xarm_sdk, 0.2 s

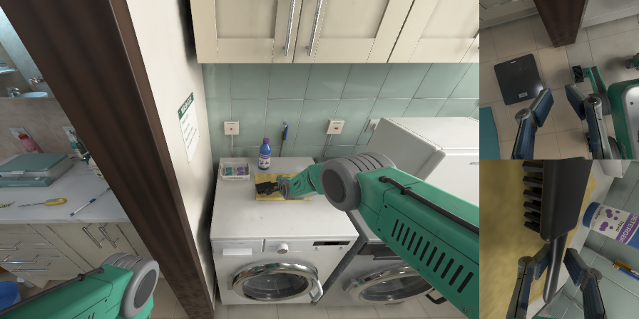R 780 -200 892, 82 3 -57, 56 11 82, 17. L 201 278 574, 37 0 -93, 0 -100 0, 20. Base. Head 0 35. Camera 133 0 1498, 81 0 -58, 0 -100 0
right.set_servo_cartesian([779.7, -199.7, 891.7, 124.9, 3.9, 95.1])
right.set_gripper_position(123)
left.set_servo_cartesian([201.5, 278.5, 574.3, 179.8, -21.8, 0.1])
left.set_gripper_position(146)
base.move(0.0, 0.0, 0.0)
head.move(-0.1, 35.4)

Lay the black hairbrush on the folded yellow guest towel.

right.set_servo_cartesian([780.5, -199.1, 894.6, 124.8, 3.8, 95.1])
right.set_gripper_position(199)
left.set_servo_cartesian([201.5, 278.6, 574.4, 179.8, -21.8, 0.1])
base.move(0.0, -0.2, 0.0)
